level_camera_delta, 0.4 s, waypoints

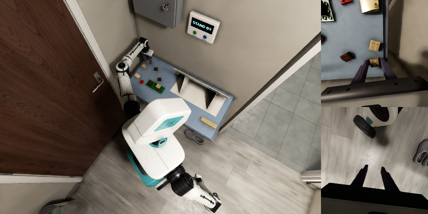R 258 1688 -12, 0 100 0, 42 0 91, 50. L -136 1237 980, 6 99 10, -88 0 48, 47. Base. Camera 2128, -2 92 40, 100 2 0

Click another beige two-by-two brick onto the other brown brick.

R500500500 L500500500500500500453 B500500500
